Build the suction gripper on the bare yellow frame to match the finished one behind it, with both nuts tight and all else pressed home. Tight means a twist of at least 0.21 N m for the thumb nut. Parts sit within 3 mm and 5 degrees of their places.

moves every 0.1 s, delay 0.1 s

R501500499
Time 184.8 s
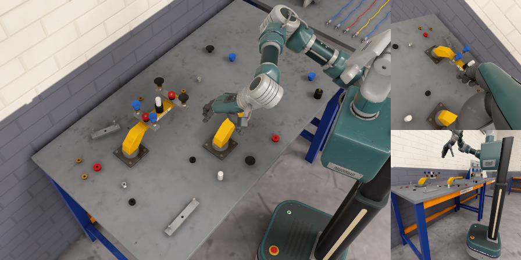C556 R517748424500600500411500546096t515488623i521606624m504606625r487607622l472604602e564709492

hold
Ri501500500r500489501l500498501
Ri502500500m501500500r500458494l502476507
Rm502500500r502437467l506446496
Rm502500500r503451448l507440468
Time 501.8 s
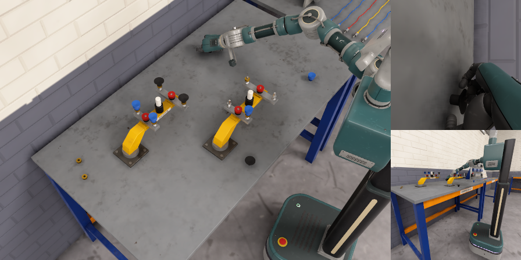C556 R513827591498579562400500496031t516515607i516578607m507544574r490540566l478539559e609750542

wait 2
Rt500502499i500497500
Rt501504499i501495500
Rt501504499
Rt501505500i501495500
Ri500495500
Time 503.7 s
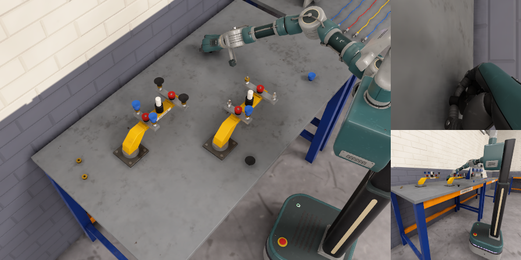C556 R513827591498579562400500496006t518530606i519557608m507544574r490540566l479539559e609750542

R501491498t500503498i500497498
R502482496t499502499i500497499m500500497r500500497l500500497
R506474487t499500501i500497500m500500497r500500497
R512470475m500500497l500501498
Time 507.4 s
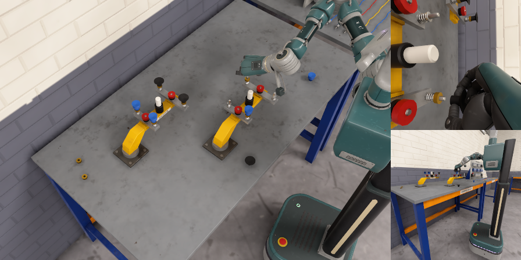C556 R547787515495579561400496496004t517531606i519557608m507544566r490542559l479541553e625725547

R500504499500500502500
R501502499500500502500
hold
R500500498
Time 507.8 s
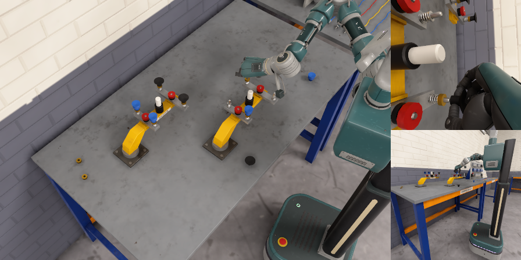C556 R546789515492579561400493496004t517531606i519557608m507544566r490542559l479541553e625726547

R500500498
hold
hold
R501501499
R501502499
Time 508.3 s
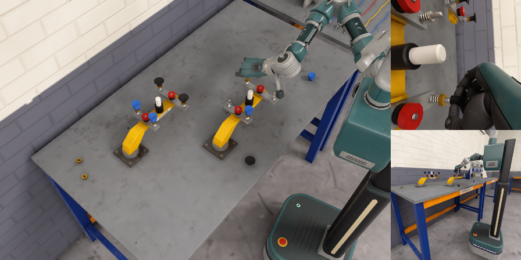C556 R546789515492579561400493496004t517531606i519557608m507544566r490542559l479541553e625726547

R500503498
R500503498
R500503498
R501503499
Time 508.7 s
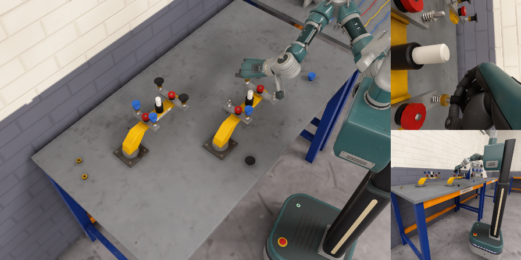C556 R546790515492579561400493496004t517531606i519557608m507544566r490542559l479541553e625727547

hold
R500500499t501501500m500500501r500500501l500499501
hold
hold
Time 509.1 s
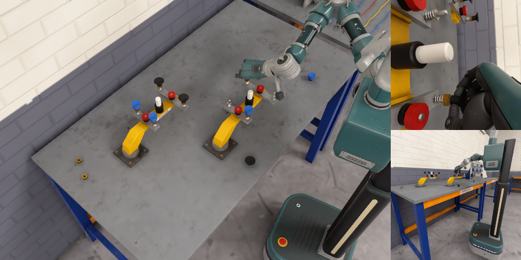C556 R546791515492579561400493496005t518531607i519557608m507544566r490542559l479540553e625728547

Rt500501499i500498499
R501500498500500502500t499500499i500499500m500500499r500500499l500501499
R501500498500500504500t499499500i500501500
R502500498500500505500t500498500i500502500
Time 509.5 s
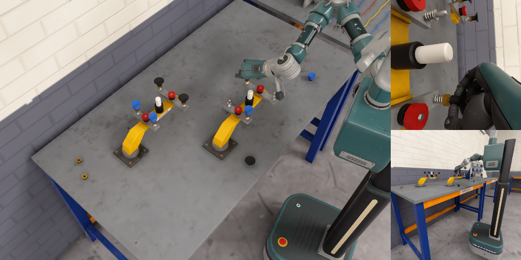C556 R546791515491579561400491496006t517530606i518558608m507544566r490542559l478541553e626728548

R503500499500500506500t500497500i500502499
R503501499499500506500t500497500i500503499
R502504499t500494500i499510499m500500503r500500502l500500502
R501506499t500497500i499511500m500500506r500499505
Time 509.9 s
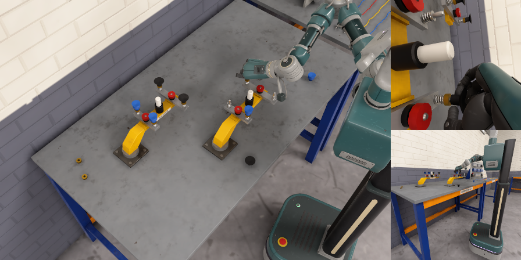C556 R547791515484578560401483496011t517526607i518562608m507544566r490542559l478541553e628731549

R501506499t500500499i499507500m500500506l501498503
R501507499501500500500t500502500i500501500m499500506r500499504l501498504
R501509500i500498500m499500507e499502500
R501510500m500499506r500500502
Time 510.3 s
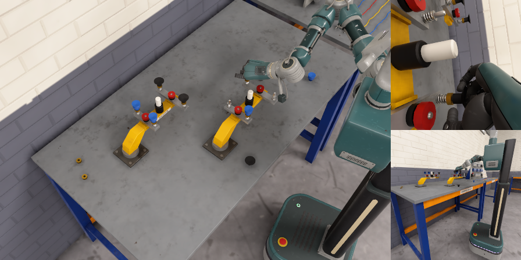C556 R547792515483577561402482496016t517525606i517570608m506543569r490540564l479539557e628732549

Rm500499507l500500502
Rm500500508
hold
hold
R499505500500500495500t500505500i500495500m500501506
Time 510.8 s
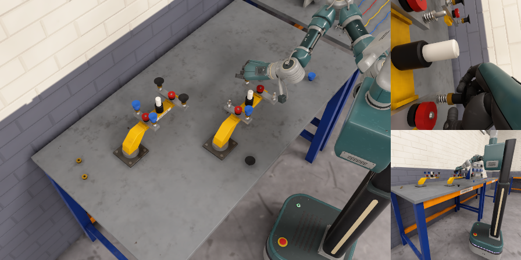C556 R547792515483577561402481496015t517526607i517568608m506542569r490540566l479539560e628731549

R498501500500500491500m500501505
R498499499501500491500i500495500
R498497498501500494500i500495500
Rt500501500i500495500
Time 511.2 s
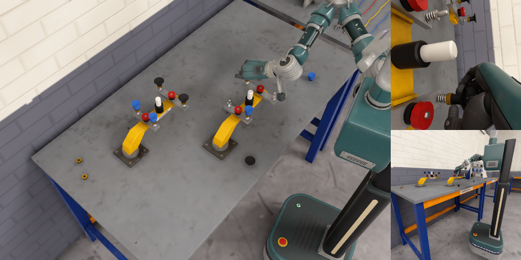C556 R547792515491579561400491496007t517530607i518563608m506543572r490540566l479539560e625728547

Rt500499500i501495500
Rt500497500i501495500
R501499499t500501499i500499499
R501498499t500504498i500497497m500500499r500500499l500500499
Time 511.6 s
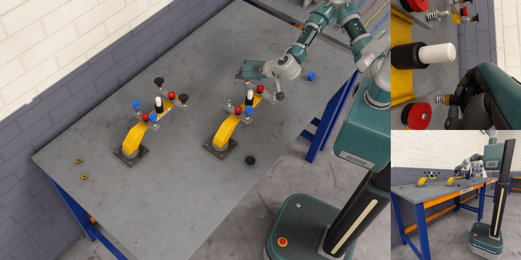C556 R547792515492579561400493496007t517529607i518559609m506543574r490540566l479539560e625728547

R501496499t501507497i501495496m501500497r500500497l501500497
Rt501504499i501496498
R501496498t500502499m500500497r500500497l501501497
Rm500500497r500500497l500500497
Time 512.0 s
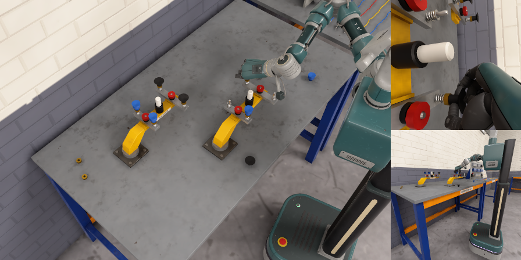C556 R547791515492579561400493496005t518532606i518560608m507543571r490540563l479539557e626728547

Rt499503498i500495497m500500497r500500497l500500498
Ri501494497m500500497r500500497l500500498
Rt499504497m500500497r500500497l500501498
Rt500504498i501495497r500500498
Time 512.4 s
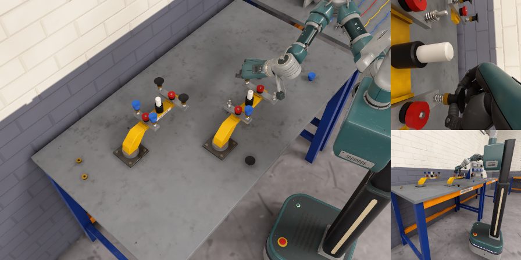C556 R547791515492579561400493496004t518532606i518560608m507543567r490540559l479540554e626728547

Rt500501499i500498499m500500501r500500501l500500501
Rt500499500i500501500m500500502
Rt500498500i500501500
Rt500498500i500502499
Rt499497500i499502499
Rt499494500i499507499m500500501r500500501l500499501
Rt498489500i498513499m500500503r500500503l500500502
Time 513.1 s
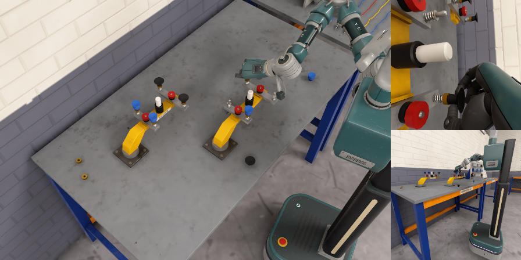C556 R547791515492579561400493496009t518529607i518563608m507543568r491540560l479540554e626727547

Rt498488502i498518498m500500504r500501503l500500503
Rt498492500i498514498m500500504r499501503
Ri500504500m500500503r500500502
Rt500499499i500498501r500500502l500500502
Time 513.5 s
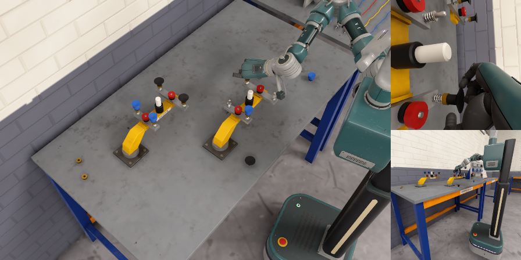C556 R547790515492579561400492496030t516516608i516581607m507543572r490541563l478539557e626727547

R500499499r500500502
R500492499l501500501
R499485498499500499500i500499500l501500501
R494478495493500498500
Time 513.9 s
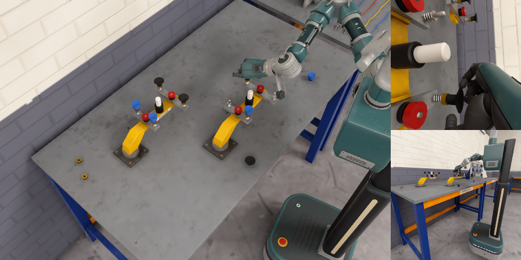C556 R547788515492579561400493496030t516516607i516579608m507543574r490541566l479539559e626726547

R487474493485500497500e511487500
R482475491477499496500e512490500
R479479489472498496500e510496501
R477482489470498496500
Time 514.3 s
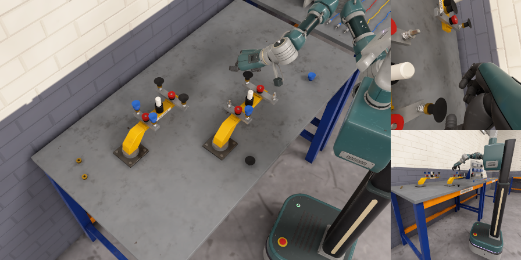C556 R541779512496592539400497497030t516516607i516578608m507543574r490541566l479539560e630722547

R477484489472498496500
R480487490478499497500
R485490491486499499500
R492494494493499500500
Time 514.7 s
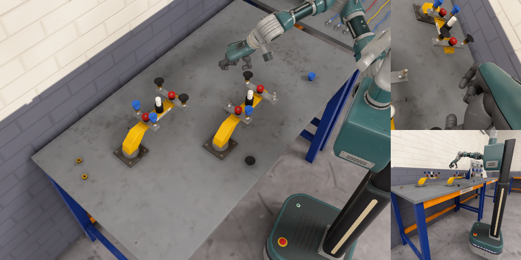C556 R532773507500600504400500495030t516516607i516578608m507543574r490541566l479539560e628723547

hold
hold
hold
hold
